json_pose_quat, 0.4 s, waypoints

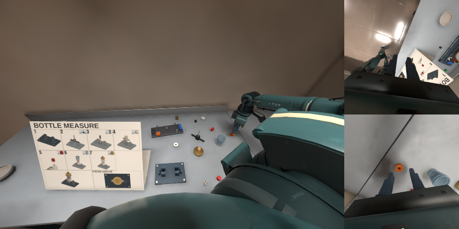R 257 -611 62, -1 0 -100, -38 92 0, 42. L 441 396 336, -1 0 -100, 93 -38 -1, 24. Base. Head -35 41. Camera 98 -49 569, 62 -43 -66, -57 -82 0
{"right": {"position": [0.257, -0.611, 0.062], "rotation": [0.004, 0.194, -0.981, -0.001], "gripper": 0.042}, "left": {"position": [0.441, 0.396, 0.336], "rotation": [0.002, -0.830, -0.558, 0.003], "gripper": 0.024}, "base": [0.000, 0.000, 0.000], "head": [-0.611, 0.717]}

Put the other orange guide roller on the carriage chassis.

{"right": {"position": [0.259, -0.619, 0.017], "rotation": [0.006, 0.194, -0.981, 0.003]}, "left": {"position": [0.441, 0.396, 0.335]}}
